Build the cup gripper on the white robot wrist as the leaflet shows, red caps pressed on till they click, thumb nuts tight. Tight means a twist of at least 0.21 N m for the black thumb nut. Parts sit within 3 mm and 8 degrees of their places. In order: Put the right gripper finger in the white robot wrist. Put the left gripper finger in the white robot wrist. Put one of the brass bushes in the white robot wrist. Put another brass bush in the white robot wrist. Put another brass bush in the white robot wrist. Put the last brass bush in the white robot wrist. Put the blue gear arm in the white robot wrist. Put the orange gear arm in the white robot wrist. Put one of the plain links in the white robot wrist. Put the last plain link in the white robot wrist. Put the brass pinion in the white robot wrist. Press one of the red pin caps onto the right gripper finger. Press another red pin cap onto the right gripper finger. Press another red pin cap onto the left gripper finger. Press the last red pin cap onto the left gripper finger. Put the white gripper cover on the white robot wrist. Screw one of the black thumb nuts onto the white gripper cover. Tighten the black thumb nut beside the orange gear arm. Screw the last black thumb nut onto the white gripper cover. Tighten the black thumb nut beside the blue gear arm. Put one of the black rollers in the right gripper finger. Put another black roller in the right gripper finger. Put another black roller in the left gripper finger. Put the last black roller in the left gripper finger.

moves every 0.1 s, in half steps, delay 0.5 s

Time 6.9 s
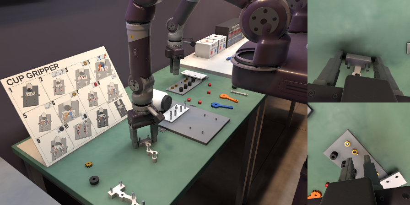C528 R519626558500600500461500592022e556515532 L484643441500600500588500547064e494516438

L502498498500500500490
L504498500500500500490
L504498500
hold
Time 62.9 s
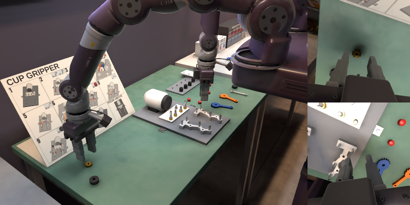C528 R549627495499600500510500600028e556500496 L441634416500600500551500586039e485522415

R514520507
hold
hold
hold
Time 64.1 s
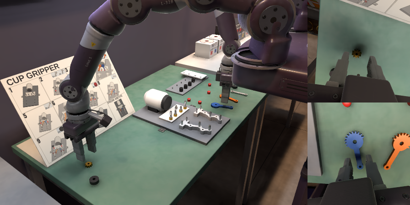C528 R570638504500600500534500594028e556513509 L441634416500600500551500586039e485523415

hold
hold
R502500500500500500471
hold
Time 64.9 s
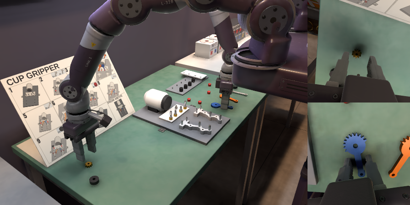C528 R570644504500600500534500594023e555518509 L441634416500600500551500586039e485523415

hold
hold
R500500502
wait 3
R502478498
R496458496
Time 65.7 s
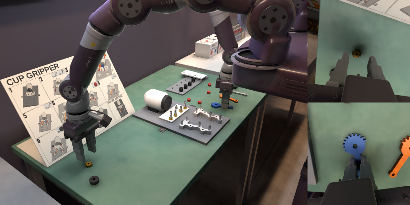C528 R570643504500600500534500594011e555518509 L441634416500600500551500586039e485523415

R473456487
R449462476
R430462467
R420460462
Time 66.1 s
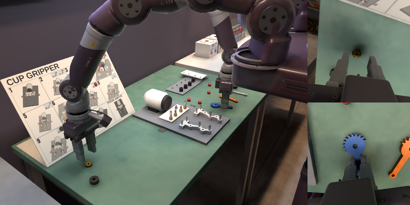C528 R570642504500600500534500594011e555516509 L441634416500600500551500586039e485523415

R416460462
R416462462
R418462464
R422466466
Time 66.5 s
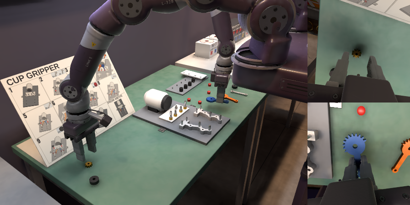C528 R559633499500600500534500594011e554506500 L441634416500600500551500586039e485523415

R435492469
R453522476
R475538487498502502500
R492538498
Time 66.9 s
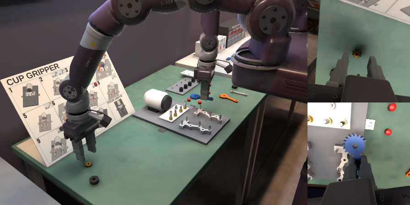C528 R541625491500600500534500594011e553498490 L441634416500600500551500586039e485522415

R502524502
hold
hold
hold
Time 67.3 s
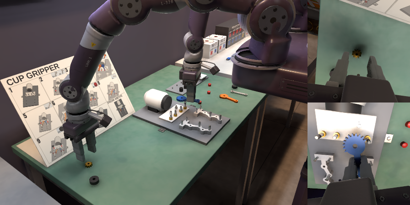C528 R530628486501600500535500594011e550503486 L441634416500600500551500586039e485522415

R504502498500498500500
R506506498
R506506498
hold
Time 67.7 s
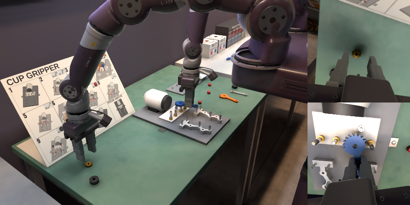C528 R530631486500600500535500594011e549506486 L441634416500600500551500586039e485522415

R504502500
R504502500
R504504500
R502506500
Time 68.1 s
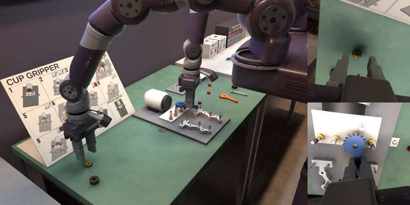C528 R530632485500600500534500594011e549507486 L441634416500600500551500586039e485522415

hold
hold
hold
R504504500
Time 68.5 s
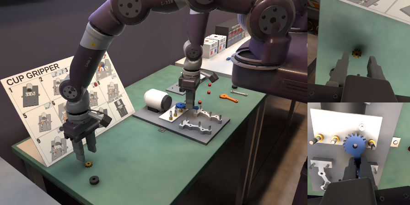C528 R530633485500600500534500594011e548508486 L441634416500600500551500586039e485522415

R504510500
R502510500
R502508500
R502506502
R504506500
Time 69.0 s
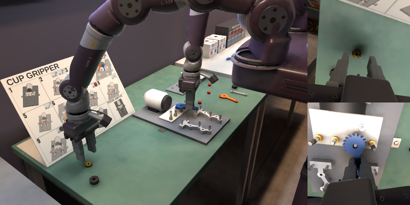C528 R530634485500600500534500594011e548509486 L441634416500600500551500586039e485522415

hold
hold
R502500500
hold
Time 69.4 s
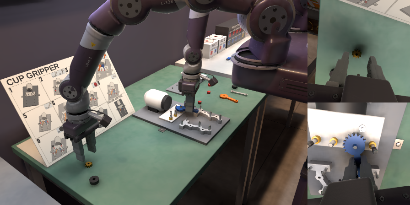C528 R530636485500600500534500594011e547511486 L441634416500600500551500586039e485522415

R502500500500500500514
hold
hold
hold
hold
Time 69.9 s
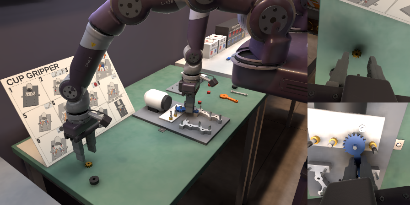C528 R530637485500600500534500594011e547511486 L441634416500600500551500586039e485522415

hold
R504478500
R506456502
R516444511500504500500
R531446522500508500504
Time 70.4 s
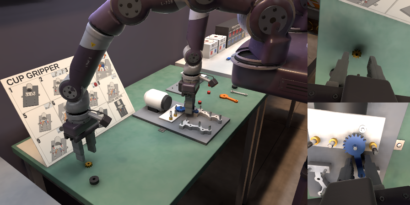C528 R530637485500600500534500594025e547512486 L441634416500600500551500586039e485522415

R554470539500514500500
R574494554500520498500
R583506560500524498500
R585508562500524500500
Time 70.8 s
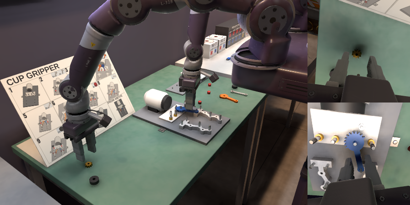C528 R531629486500600500535500593025e550504487 L441634416500600500551500586039e485522415

R589508562500524500500
R589508562500526500500
R589508562502526498500
R587508562502524498500
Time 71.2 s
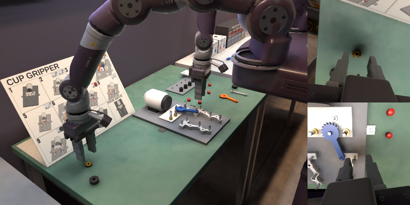C528 R545626497500600500548500588029e555499495 L441634416500600500551500586039e485522415

R583510560502524500500
R577514556502522500500
R556524539502516498500
R531530520502508498500
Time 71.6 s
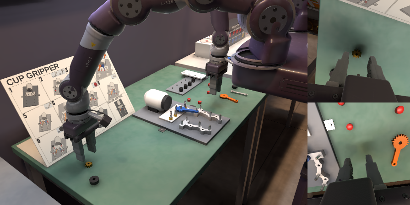C528 R563628510500600499564501577029e560501512 L441634416500600500551500586039e485523415

R514520507
R504506502
hold
hold
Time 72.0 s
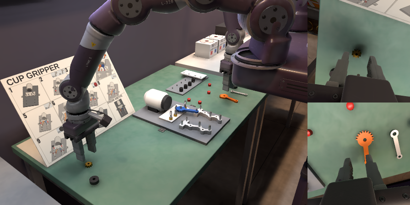C528 R578631521499600499575501566029e570505529 L441634416500600500551500586039e485523415

R506510496
R508524494
R508532494
R506534494
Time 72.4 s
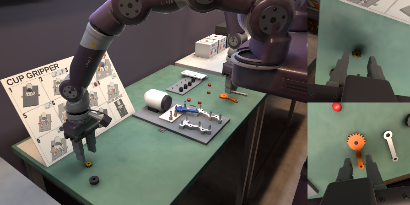C528 R580634522500600500575500566029e571508531 L441634416500600500551500586039e485523415

R504528496
R502520500
hold
hold
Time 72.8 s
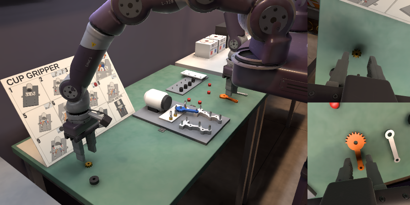C528 R580638521500600500575500566029e570511531 L441634416500600500551500586039e485523415

R502498500500500500471
hold
R502500500
hold
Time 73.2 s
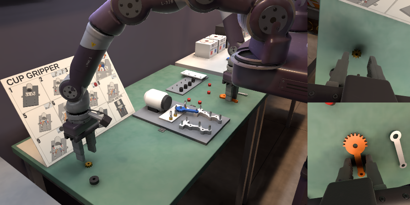C528 R581643521500600500575500566029e569518531 L441634416500600500551500586039e485523415

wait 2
R500478498
R494456492
R471456473500502500500
R446466455
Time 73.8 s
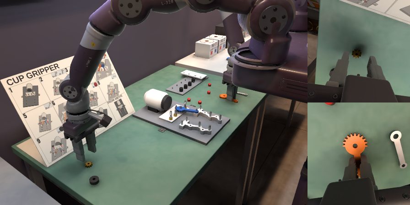C528 R581643521500600500575500566011e569518531 L441634416500600500551500586039e485523415

R429472441498502500500
R419474434
R417476432498502502500
R417476432
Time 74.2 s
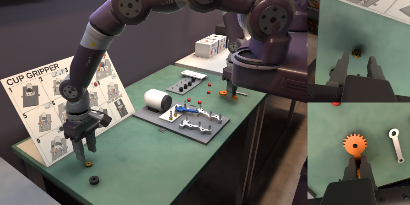C528 R578637518500600501576500565011e566511526 L441634416500600500551500586039e485523415

R417476432496502502500
R417476434496504502500
R417476436
R419478434500502500500
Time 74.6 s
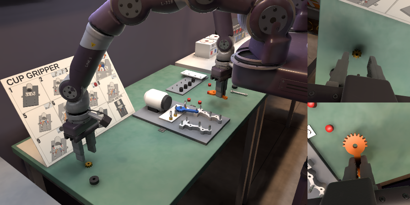C528 R561631505501600501577499564011e557504505 L441634416500600500551500586039e485523415

R419478430500502500500
R421478432498502502500
R433496443498502502500
R448518455
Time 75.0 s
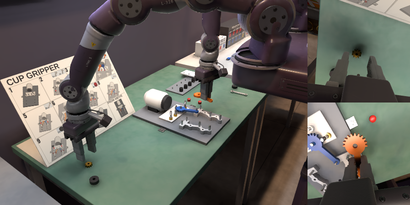C528 R542626490500600500578500562011e554500490 L441634416500600500551500586039e485522415

R471536475
R490542492
R500526500
R504508500
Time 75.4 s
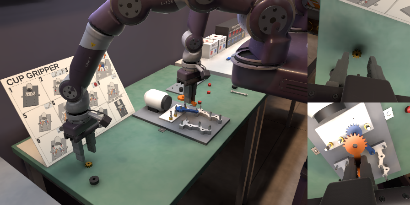C528 R525623477501600501579499561011e551501479 L441634416500600500551500586039e485522415

hold
hold
R502502500500502500500
R502506502
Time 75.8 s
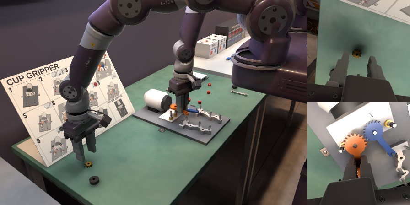C528 R521631473500600500579500561011e548508477 L441634416500600500551500586039e485522415

R502506502500502500500
R504506500
R504504500
R502504500
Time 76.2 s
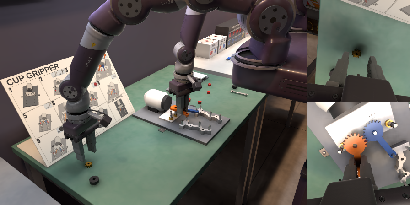C528 R521631473500600500580500560011e548509477 L441634416500600500551500586039e485522415

hold
R502500500
hold
hold
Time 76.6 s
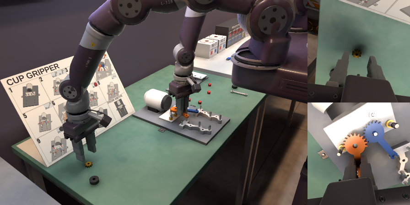C528 R521633473500600500580500560011e547510477 L441634416500600500551500586039e485522415

R504504500
R504510500
R502510500
R502508500
R504506500
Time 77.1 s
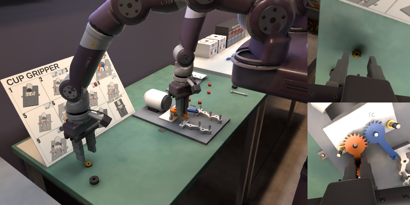C528 R521633473500600500580500560011e547511477 L441634416500600500551500586039e485522415

R504506500
hold
hold
R502500500500500500514
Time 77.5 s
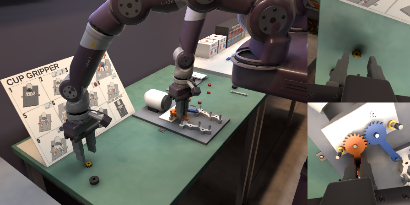C528 R521636473500600500580500560011e546513477 L441634416500600500551500586039e485522415

hold
hold
hold
R504498502
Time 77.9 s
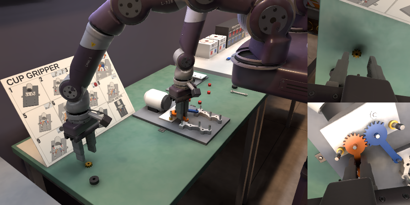C528 R521637473500600500580500560011e546514477 L441634416500600500551500586039e485522415

hold
hold
hold
R502476500
R504452502
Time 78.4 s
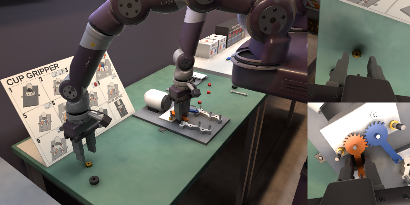C528 R521637473500600500580500559025e546514477 L441634416500600500551500586039e485522415

R516444511500498500500
R531450524500496500500
R546470538500494500500
R558492551500492500500
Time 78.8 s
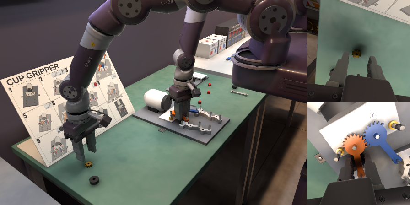C528 R521635473500600500580500560025e547512477 L441634416500600500551500586039e485522415

R569502563500492498500
R579504570500490498500
R583506574500490500500
R585506574502490500500
